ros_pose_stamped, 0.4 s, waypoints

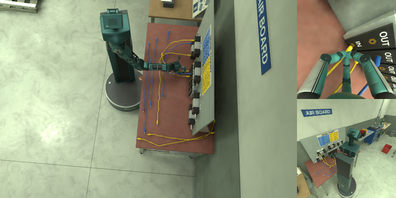R 154 582 50, 20 78 -59, 91 7 40, 0, tips 0 -10 153, 5 3 151, -9 5 154. Base. Camera 1028 38 2122, -29 7 -95, 15 99 3
pose: {position: {x: 0.1536, y: 0.5816, z: 0.0502}, orientation: {x: -0.540, y: -0.710, z: -0.417, w: 0.177}}
gripper: {position: 0.0003}
thumb: {thumb_x: 0.0000, thumb_y: -0.0099, thumb_z: 0.1533}
index: {index_x: 0.0047, index_y: 0.0027, index_z: 0.1515}
middle: {middle_x: -0.0087, middle_y: 0.0050, middle_z: 0.1537}
base: {forward: 0.0000, left: 0.0000, turn_left: 0.000}

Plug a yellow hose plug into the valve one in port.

pose: {position: {x: 0.1545, y: 0.5875, z: 0.0522}, orientation: {x: -0.541, y: -0.712, z: -0.413, w: 0.174}}
gripper: {position: 0.0000}
thumb: {thumb_x: 0.0000, thumb_y: -0.0018, thumb_z: 0.1492}
index: {index_x: -0.0005, index_y: -0.0004, index_z: 0.1483}
middle: {middle_x: 0.0015, middle_y: -0.0011, middle_z: 0.1477}
base: {forward: -0.0001, left: 0.0000, turn_left: 0.001}
